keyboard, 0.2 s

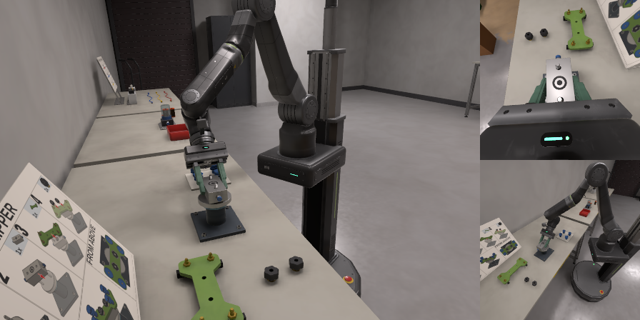R -85 352 745, 22 69 -69, -95 0 -31, 48. Base. Camera 1323, -2 35 94, 100 5 0

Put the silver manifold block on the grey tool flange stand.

> f5 x18
